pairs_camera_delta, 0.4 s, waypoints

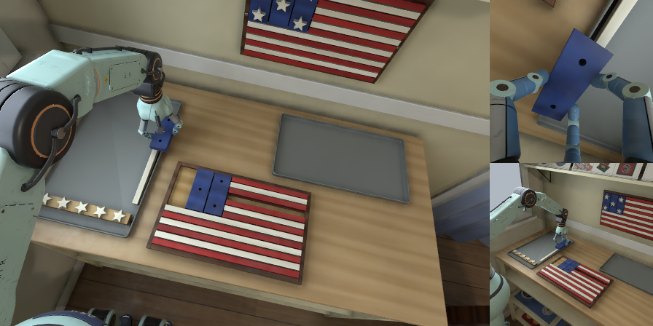R -258 -106 870, -8 47 88, -98 -21 2, 59, tips 0 -41 147, 29 21 146, -29 21 146. Base. Camera 1647, 10 -46 -88

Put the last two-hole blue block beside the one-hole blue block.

position x=+29 y=+66 z=-31 rotation rx=-2.1 ry=+3.4 rz=-2.0 grip=-4 thumb thumb_x=+0 thumb_y=+4 thumb_z=-1 index index_x=+1 index_y=-2 index_z=+0 middle middle_x=+0 middle_y=-1 middle_z=+0 | base forward=+0 left=+0 turn_left=+0.0
